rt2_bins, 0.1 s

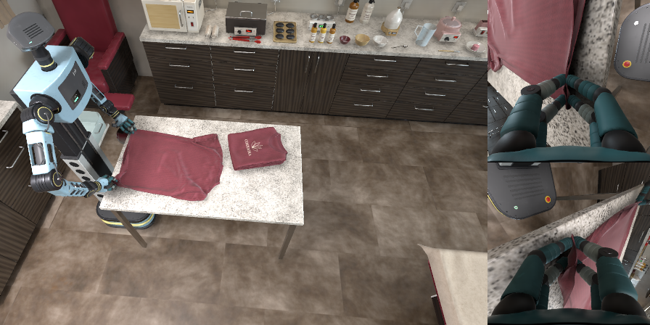R 159 -200 26, 15 66 -73, 14 72 68, 0, tips 18 -1 130, 19 12 133, -19 8 132, -19 -7 134. L 163 199 25, 62 -26 -74, -78 -8 -62, 0, tips 18 2 130, 19 -9 132, -19 -9 133, -19 6 132. Base. Camera 999 -1017 1540, -4 56 -83, 100 8 1

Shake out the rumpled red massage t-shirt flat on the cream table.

0 128 127 130 128 128 128 255 128 116 132 128 143 134 128 142 134 128 112 134 127 128 129 128 128 128 255 128 138 131 128 113 134 128 113 134 128 143 134 128 128 128
